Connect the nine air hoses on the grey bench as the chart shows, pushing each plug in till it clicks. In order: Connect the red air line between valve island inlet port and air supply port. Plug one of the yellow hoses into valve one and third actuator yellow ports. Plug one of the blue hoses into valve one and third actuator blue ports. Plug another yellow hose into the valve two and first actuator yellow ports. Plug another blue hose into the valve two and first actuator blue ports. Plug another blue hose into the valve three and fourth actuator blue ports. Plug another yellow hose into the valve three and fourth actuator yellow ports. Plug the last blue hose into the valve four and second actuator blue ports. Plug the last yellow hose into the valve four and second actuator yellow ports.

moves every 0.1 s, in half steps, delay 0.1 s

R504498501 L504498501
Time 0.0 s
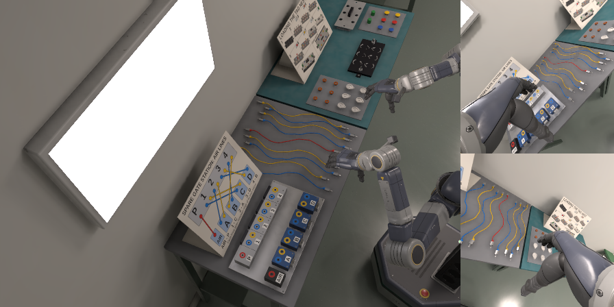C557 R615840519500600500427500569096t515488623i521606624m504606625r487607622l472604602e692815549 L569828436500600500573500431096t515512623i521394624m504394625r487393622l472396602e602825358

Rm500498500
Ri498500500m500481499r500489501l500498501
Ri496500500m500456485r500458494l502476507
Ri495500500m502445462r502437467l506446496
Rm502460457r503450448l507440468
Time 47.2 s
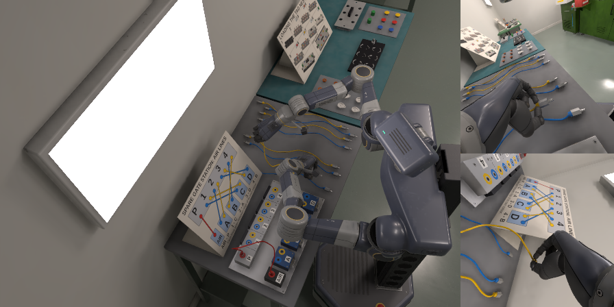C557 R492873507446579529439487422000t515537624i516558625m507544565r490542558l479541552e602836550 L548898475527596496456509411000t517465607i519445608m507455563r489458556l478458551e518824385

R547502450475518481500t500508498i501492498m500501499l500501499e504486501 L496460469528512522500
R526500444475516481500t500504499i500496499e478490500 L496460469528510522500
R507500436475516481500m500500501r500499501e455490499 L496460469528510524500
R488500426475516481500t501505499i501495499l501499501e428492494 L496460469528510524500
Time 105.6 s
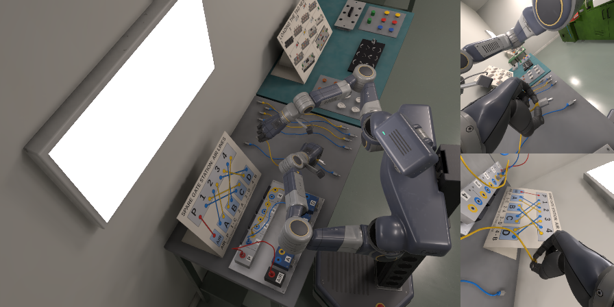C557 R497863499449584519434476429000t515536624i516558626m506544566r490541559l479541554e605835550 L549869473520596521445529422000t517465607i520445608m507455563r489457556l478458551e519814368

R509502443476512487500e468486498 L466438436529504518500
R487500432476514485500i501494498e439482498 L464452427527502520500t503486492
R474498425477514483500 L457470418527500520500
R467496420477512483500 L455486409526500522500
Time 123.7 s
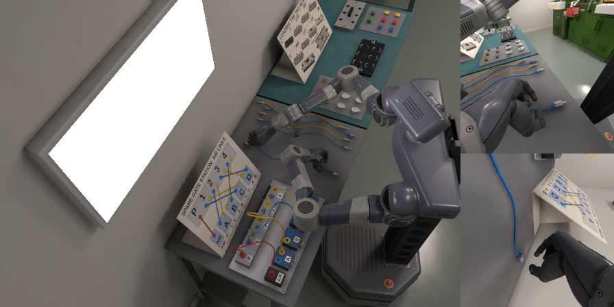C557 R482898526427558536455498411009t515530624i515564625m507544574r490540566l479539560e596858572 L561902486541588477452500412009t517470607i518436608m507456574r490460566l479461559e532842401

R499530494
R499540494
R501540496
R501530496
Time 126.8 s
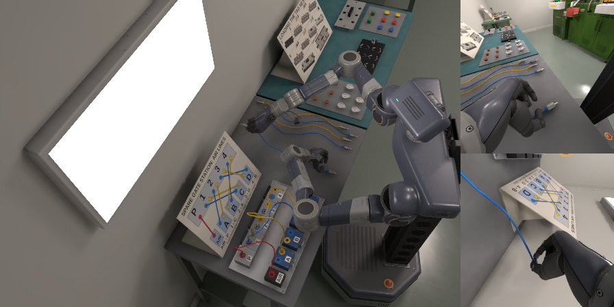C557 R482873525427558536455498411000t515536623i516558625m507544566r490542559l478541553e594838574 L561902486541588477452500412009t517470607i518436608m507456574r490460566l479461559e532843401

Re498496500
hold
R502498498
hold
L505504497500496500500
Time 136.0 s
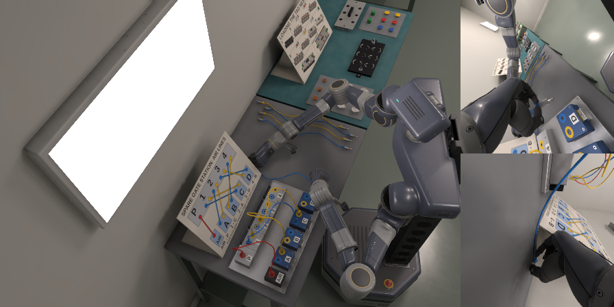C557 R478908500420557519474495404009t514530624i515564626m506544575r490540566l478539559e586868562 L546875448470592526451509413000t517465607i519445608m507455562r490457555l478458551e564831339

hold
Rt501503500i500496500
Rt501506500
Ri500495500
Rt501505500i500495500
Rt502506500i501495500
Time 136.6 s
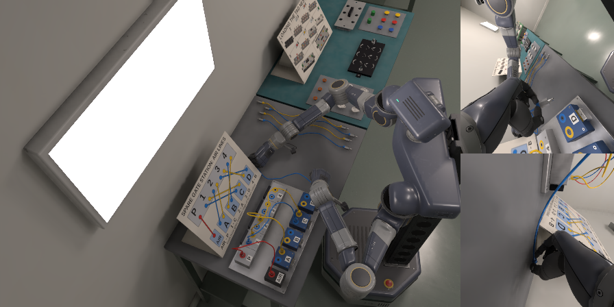C557 R478909500420557519474495404004t514534625i515560626m506544575r490540566l478539559e586868562 L546876448470592526451509413000t517465607i519445608m507455562r490457555l478458551e564831339

Rt501506500i501494500
Rt502504498i501495498m500500499
Rt502508497i502490496m500500497r500501498l500500498
Rt502509496r500500497l501500497
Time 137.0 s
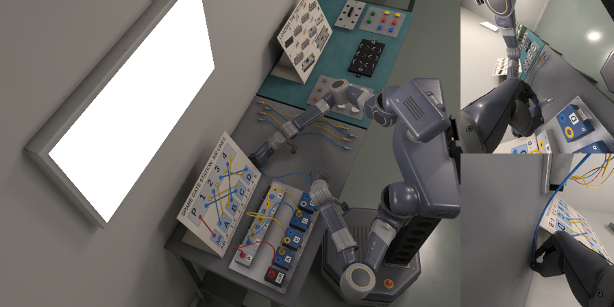C557 R478908500420557519474495404000t514536625i516558627m506544574r490540566l478539559e586868562 L546875448470592526451509413000t517465607i519445608m507455562r490457555l478458551e564831339

R502500500t501506498i501494498m500500497r500500497
Rt501508498i501492498m500500497r500500497l501501497
Rt501509497i501491497m500500497r500500497
Rt502511497i502489496m500500497r500500497l500500498
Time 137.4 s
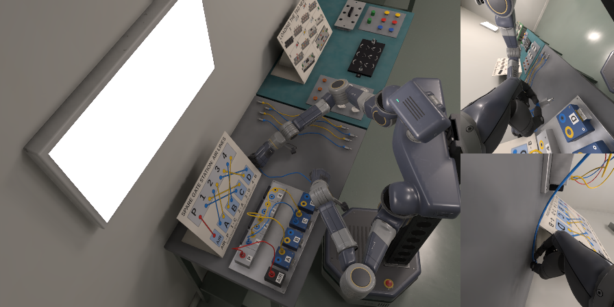C557 R478909500420557519474495404000t514536624i516557626m506544571r490540563l479539557e586868562 L546875448470592526451509413000t517465607i519445608m507455562r490457555l478458551e564831339

Rt502509498i502490497m500500497r500500497l500500498
R502498500t501508498i501492497m500500497l500500498
R502496500t501509497i501491497m500500497r500501498l500501498 L502498500
R502490500m500500497 L502494498
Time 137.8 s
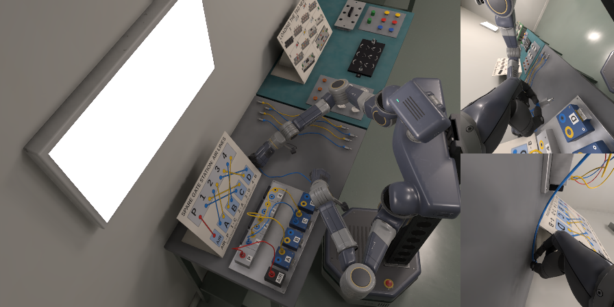C557 R478908500420557519474495404000t514536625i516557626m506544567r490540559l479540553e586868562 L546875448470592526451509413000t517465607i519445608m507455562r490457555l478458551e564831339

R504480501t501507498i501493498r500502499 L500484498502500502500
R508472502498500498500m500501500 L501476496503502507500
R511460494497502495500m500500501r499501500l500500501 L499468494504502511500
R517446485493504493500r499500501 L497460493505500513500
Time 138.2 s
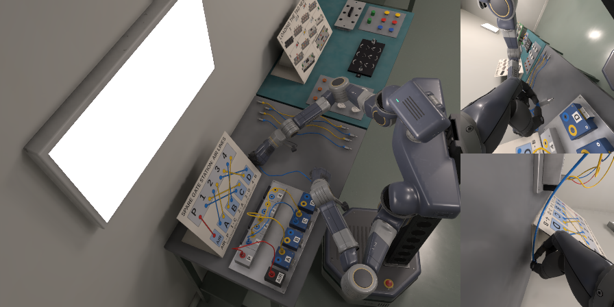C557 R479904500421558519474495404000t514536625i516557626m506545564r490542557l478541552e586866563 L545872448468590528450508414000t517465607i519445608m507455562r490457555l478458551e565830338

R526430473488506489500 L497458495505500515500
R534418464483508484500 L496460497505502517500
R539412459478510479500 L496464497505500517500
R541408457476508477500e475462501 L495468495504500519500
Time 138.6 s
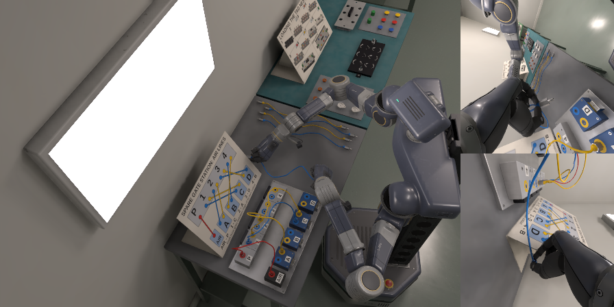C557 R485889494428568516468488406000t514536625i516557626m506544565r490542558l478541553e585863564 L544863447457585531449506414000t517465607i519445608m507455562r490457555l478458551e568828336

R544404456476506477500e473452503 L494474491504500521500
R545404460476508477500e473452501 L491484486504500521500
R546412466476508475500e478456500 L484496476504502519500
R543420480476506475500t501509497i501491497e485460501 L478506469504502519500
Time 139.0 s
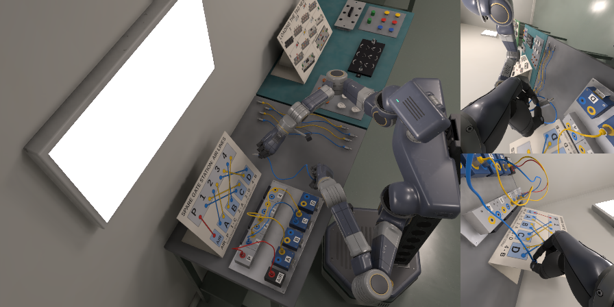C557 R495869485442581506459478411000t514536625i516557626m506544565r490542558l478541553e580854564 L541858444445577533448500414000t517465607i519445608m507455562r490457555l478458551e573828334

R544436507478506475500t502510497i502490497r500500499l501500499 L475516460502502519500
R546454536478508475500t502511496i502489496m500500499r500501498l500501499 L475520454502502519500
R548472567478510475500t502512496i502488495m500501498l500501498 L473520452505502517500
R545486582478510475500t502514496i502486495 L473518452505502515500
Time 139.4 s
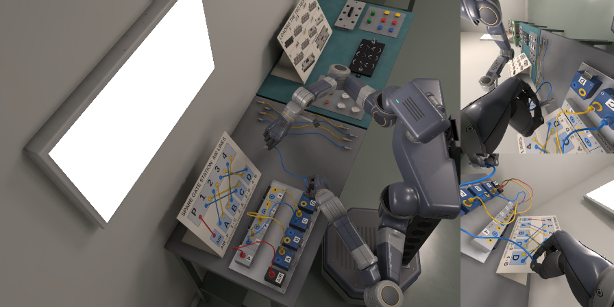C557 R505857488458591495450472418000t514536624i516556626m506544565r490542557l478541552e581849567 L535861435436567537447495415000t517465607i519445608m507455562r490457555l478458551e583839329

R531496569480512476500e547512520 L471514449503504515500
R512502541483514474500 L470510447505504515500t501493496
R489504496485514474500t502512496i502488496r500501499 L468506445505504513500
R471504453484516476500t501509497i501492497 L471502443506504509500
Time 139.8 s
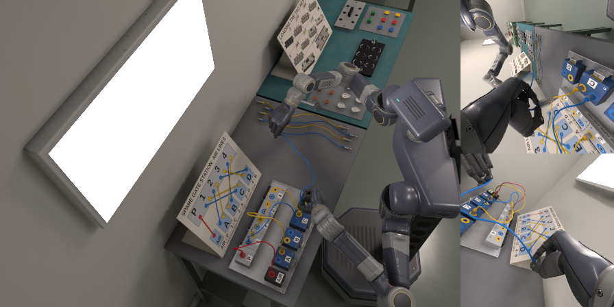C557 R511857499475596484437472428000t514536625i516556626m506545563r490543557l478542551e591851571 L528864424429557542445493417000t517465607i519445608m507455562r490457555l478458551e594853328

R456504424486516479500t501507498i501493498m500499501r500500501l501500501e431472468 L470498445506506509500
R449504408487516481500t501508498i501492498e423468458 L472494447507506507500
R448502404489518484500m500499502r500499502e421474447 L473490450507506505500
R450502402489518484500t502510497i502490497m500500501r500499500e424476440 L475488450509506506500
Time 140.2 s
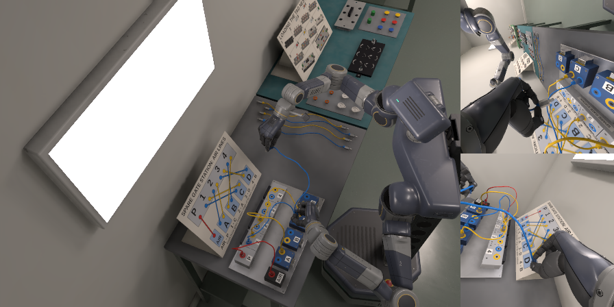C557 R501858482489596476425476439000t514536625i516557626m507544564r490543557l479542552e577846565 L521863413428551548442494419000t517465606i519445608m507455562r490457555l478458551e600861330

R450504402489518484500t502512497i502489496m500501500r500500499e428478432 L473486450509506506500
R448504402489518485500t502513496i502487495m500501498l500500499e431480425 L473484450507506504500
R448504402488518487500t502515496i502486495e439484420 L471480449510506502500
R450502404488520487500t502516495i503485495e446488416 L471478449510506502500
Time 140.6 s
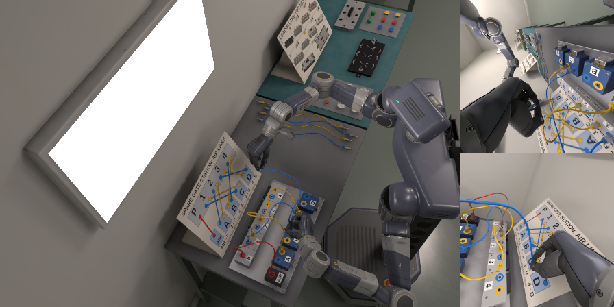C557 R492859463497595470416482450000t514536625i516556626m507545564r490543557l479542552e561841550 L516860403429545554439497421000t517465606i519445608m507455562r490457555l478458551e599864331

R452504405487520485500r500501499e451484411 L473482454510506502500
R452510405487520485500i502484494 L474486456510506502500
R454520413486520487500t502516495 L477498463510506502500
R460538425486522487500 L480508469512506502500
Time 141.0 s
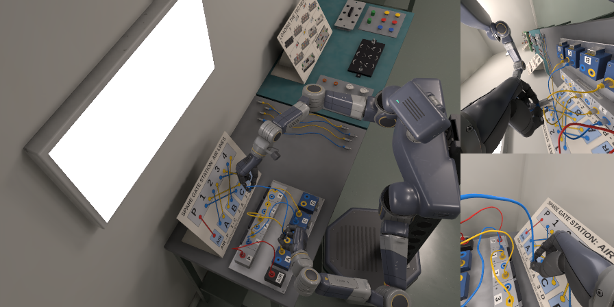C557 R481860441503592461408488464000t514537625i517556626m507545563r490543556l478542551e550838530 L509856392431540561435502424000t517465606i519445608m507455562r490457555l478458551e594863332

R469560443485522485500 L484522476512508502500
R480576459485518485500e497540456 L489532482512506502500
R495580473486516487500e501540476 L492538488512506502500
R511570478488512489500e504540489 L492542488509506504500
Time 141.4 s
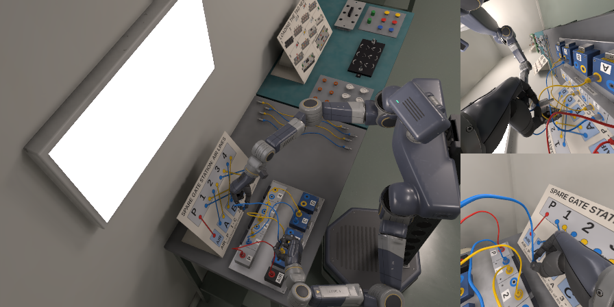C557 R474872427508587451402497478000t514537625i516556626m507545563r490543556l478542551e547843516 L505861386434533568431508428000t517465606i519445608m507455562r490457555l478458551e591866334

R529548477491508494500t502514495i502486495e506532501 L494548491507504505500
R541528478495504497500t502510497i502490497e505518507 L495550493507502505500
R543512480t502509497i502491497m500500501r500499501l500500501 L499544496
R538502483498502500500m500499502 L500536498502500502500
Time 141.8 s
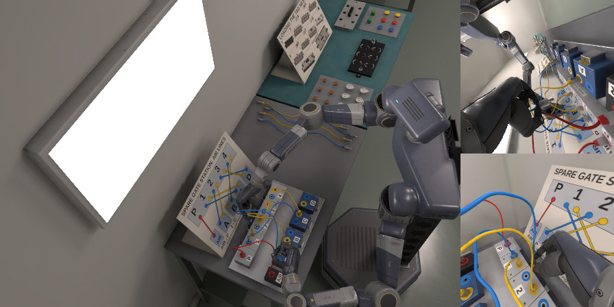C557 R480883420510583444401502485000t514536625i516556626m507545563r490543556l478542551e548849516 L503872384435525572428511431000t517465606i519445608m507455562r490457555l478458551e589872337

R529500487r500499502l501499502 L502524500
R520500494i501491497 L502514500
hold
hold
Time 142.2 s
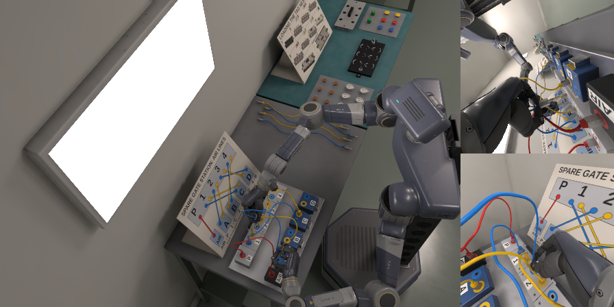C557 R484884418509582444401502486000t514536625i517556626m507544565r490542558l479541553e548850517 L503877383435524572428510432000t517465606i519445608m507455562r490457555l478458551e590875339

hold
hold
hold
R504496503 L503496505
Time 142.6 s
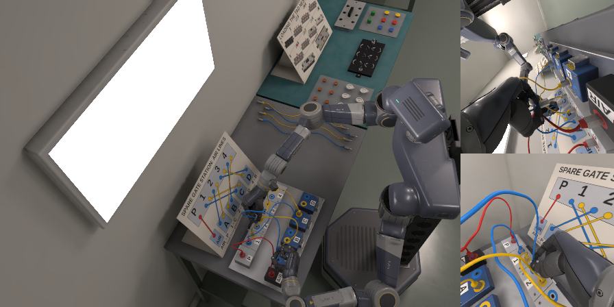C557 R484884418509582444401502486000t514536625i516556626m507544565r490542558l479541553e548850517 L503877383435524572428510432000t517465606i519445608m507455562r490457555l478458551e590875339

hold
hold
L502498502
hold
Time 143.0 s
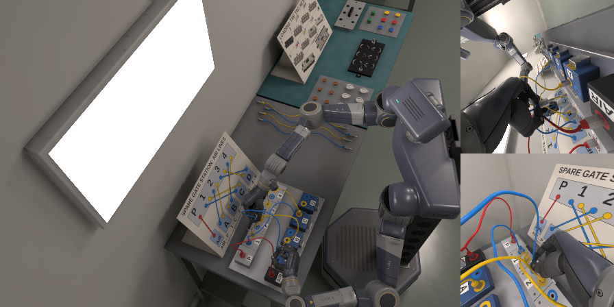C557 R485883418509582444401502486000t514536625i516556626m507544565r490542558l479541553e548850517 L503877384435524572428510432000t517465606i519445608m507455562r490457555l478458551e590875339

hold
hold
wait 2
R504502501501500504500 L504508501
R506506501503500507500 L504520501502500502500
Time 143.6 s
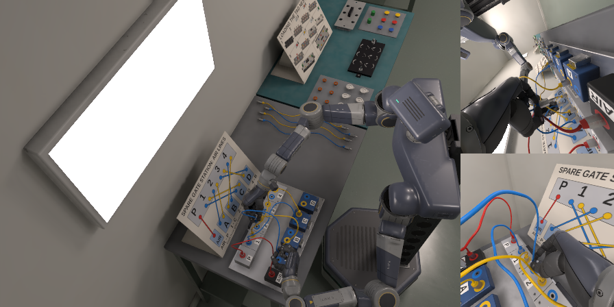C557 R485883418510582444401502486000t514536625i516556626m507544565r490542558l479541553e548850517 L503877384435524572428510432000t517465606i519445608m507455562r490457555l478458551e590875339

R505512503502500509500 L504532501501500504500
R504516503 L504540503
R502514502502500502500 L504538503500500502500
R502508502 L502530502
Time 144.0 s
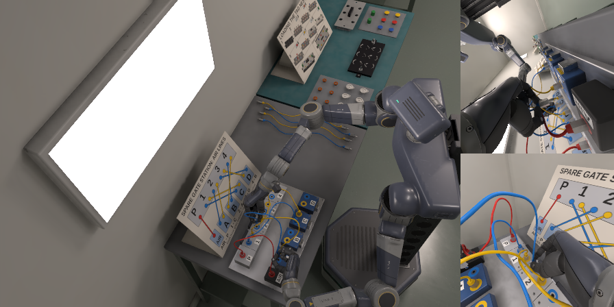C557 R485886418506583445401497486000t514536625i516556626m507544565r490542558l479541553e549852518 L503882383435522572428509432000t517465606i519445608m507455562r490457555l478458551e590877340

L502520500
R504500501 L504510501
hold
hold
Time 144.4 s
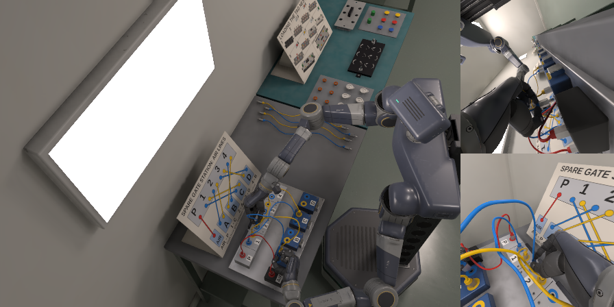C557 R485887418505584446401497486000t514536625i516556626m507544565r490542558l479541553e549852518 L504888384435522572428509432000t517465606i519445608m507455562r490457555l478458551e590879342

L502498502
hold
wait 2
R502502502500500502500 L502500500
R502504502499500504500 L500504500
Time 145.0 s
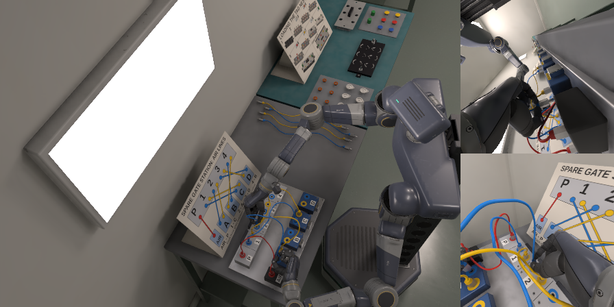C557 R485887418505584446401497486000t514536625i516556626m507544565r490542558l479541553e549852518 L504888384435522572428509432000t517465606i519445608m507455562r490457555l478458551e590879342

R502508502 L500508500
R502510502 L502510500
R502516502e500504498 L502512500
R504524501t501510497i501490497m500500501e500506498 L500516500
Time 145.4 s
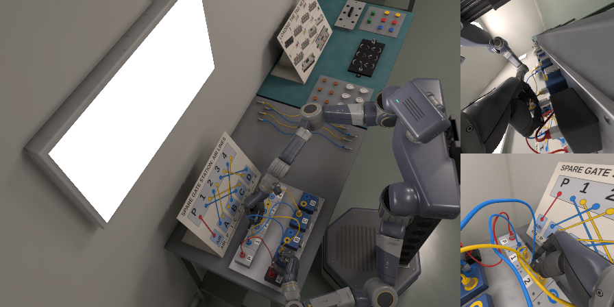C557 R485889418504584445401495486000t515536625i516556626m507544565r490542558l479541553e549853518 L503890383435522572428509432000t517465606i519445608m507455562r490457555l478458551e590879342

R502526502t500511497i501489496 L498520500t502491496i502508496
R500524502t500511497i502488496m500500499r500500499l500501499 L498520498t503490495i502510494
Rt500507498i501493498m500500499 Lt503489494i502511493
R502502498t500508497i501492497 L500514498t503488493i502513492
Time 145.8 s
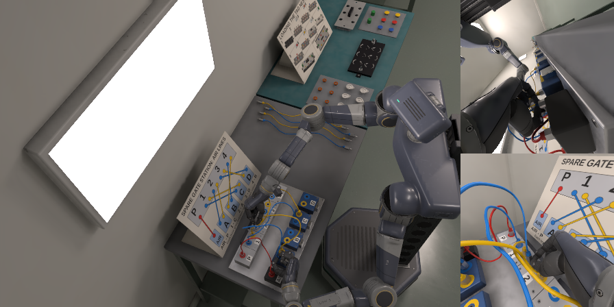C557 R485893418504584445401495486000t516541624i517552625m507544565r490542558l479541553e550855518 L503892383435521573427509432000t516464606i519444608m507455562r490457555l478458551e589880342

Rt500509497i501491496 Lt503486492i503514491
Rt500510497i502489496 Li501515491
Rt500511496m500501499r500501499
R500500500i502488496l500500499
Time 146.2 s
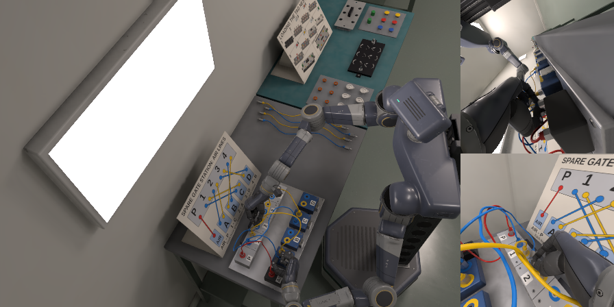C557 R485894418504584445401495486000t516542624i517552625m507544565r490542558l478542552e550855518 L503892383435521573427509432000t515463606i519444608m507455562r490457555l478458551e589880342

Rt501511496i502487495m500501499 L500512500
Rt501511496m500500499r499500499
hold
hold
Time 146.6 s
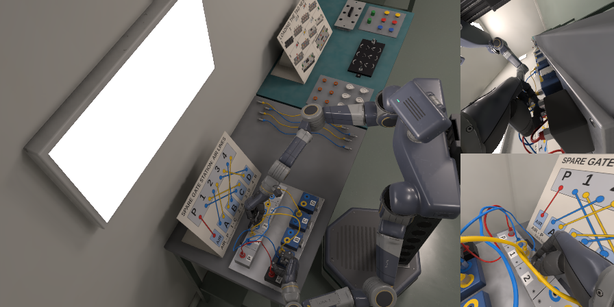C557 R485894418504584445401495486000t516542624i517552625m507545563r490543556l478542551e550855518 L503892383435521573427509432000t516463606i519444608m507455562r490457555l478458551e589880342

R500494502t501510496i502489495 L500510498
R498490502t500502498i501497498m500499504r501498502l500500502 L502506500
R493484505498500498500t500492500i499508500m500500507r501498506l501497505 L502502500
R486480509t500488501i499512500m500499506r500498508l501498507 L504494501
R478480518499500496500t500488501 L504484503
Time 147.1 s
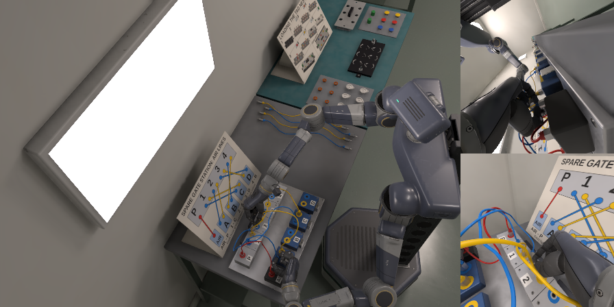C557 R484892419505583445401496486000t515540623i517553625m507544567r490541559l478541553e549854518 L503892383435522572427509432000t516463606i519444608m507455562r490457555l478458551e589880342

R475482524499500494500t500492501m500500502r500500504l500500503 L504472503
R474486525499500494500t499498500m500500502l500500502 L505458503t502489494i502511494
R477492522499500496500 L505448503t501491495i501509495
R485496515498500498500t500501500m499500502 L501440504t501493496i501507496
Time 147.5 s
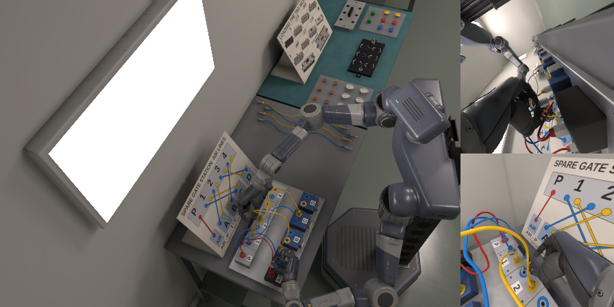C557 R478889423508583445401500486010t515529624i516564625m507544571r490540566l478539559e549853518 L503887383434522572428509432000t517464606i519445608m507455562r490457555l478458551e590879341

R492498509m499500502 L496432507
Rm500500502 L493422513498498500500
L492416519495494497500
R504498503500500500500 L489412524493492496500
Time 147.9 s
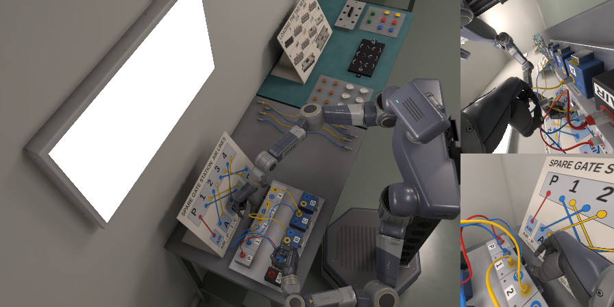C557 R475888424510582444401502485010t515530624i516564625m506544573r490540566l479539560e549853517 L502872385434523572428509431000t517464606i519445608m507455562r490457555l478458551e589874338

L486410528493492496500t501492496
L486410530493494496500
L490412531493494495500
L498414530493492495500
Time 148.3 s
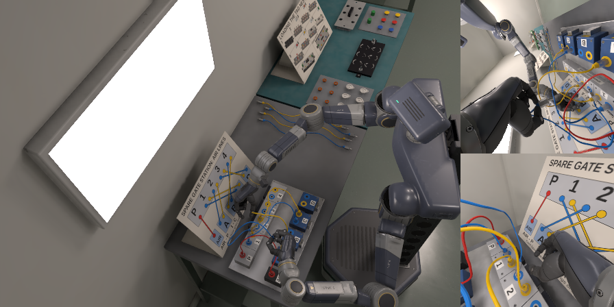C557 R476888425510582444401502485010t515530624i516564625m507544574r490540566l479539560e549853517 L499856389431529567432507427000t517464606i519445608m507455562r490457555l478458551e585864334

L506418530493492496500
R504498501 L514420529493492496500
L523420529493492496500
L527424528493494495500
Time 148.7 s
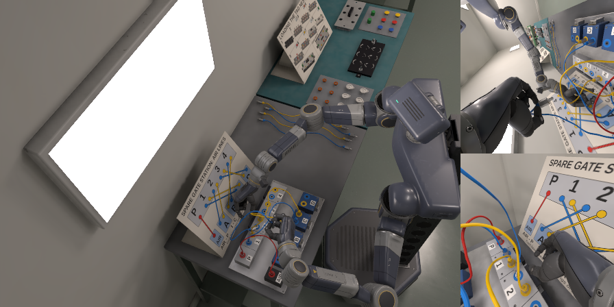C557 R476888425510582444401502485010t515530624i516564625m507544574r490540566l479539560e549853517 L498838395429536561436505423000t517464606i519445608m507455562r490457555l478458551e582851331

L529426526495494495500
L526432524495494497500
L525440519496496497500
L521450516498498500500
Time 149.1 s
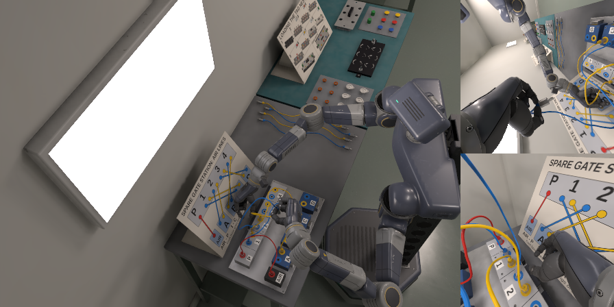C557 R476888425510582444401502485010t515530624i516564625m507544574r490540566l479539560e549853517 L504820401428542555441503419000t517464606i519445608m507455562r490457555l478458551e582839329

L518458514
L515468509500500500500
L513476507
L509482506
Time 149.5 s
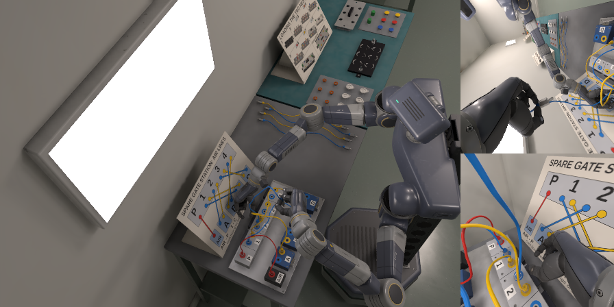C557 R476888425510582444401502485010t515530624i516564625m507544574r490540566l479539560e549853517 L508811404428544553442503419000t517464606i519445608m507455562r490457555l478458551e582832329

L507488505
hold
L504496503
hold
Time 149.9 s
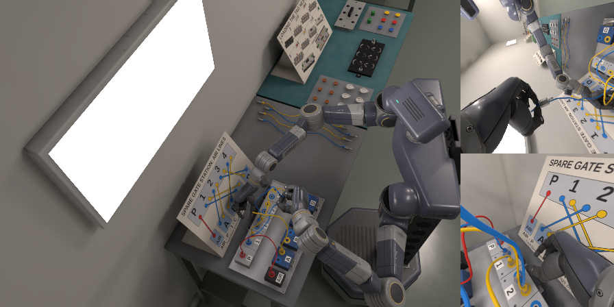C557 R476888425510582444401502485010t515530624i516564625m507544574r490540566l479539560e549853517 L509809404428544554442503419000t517464606i519445608m507455562r490457555l478458551e582830329

hold
hold
L500498498
L497498495
L493496493
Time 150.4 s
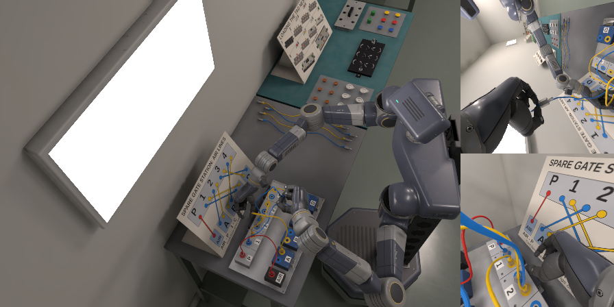C557 R476888425510582444401502485010t515530624i516564625m507544574r490540566l479539560e549853517 L508809404428544554442503419000t517464606i519445608m507455562r490457555l478458551e582830329

L490494488
L489492484
L487492483
L489492484
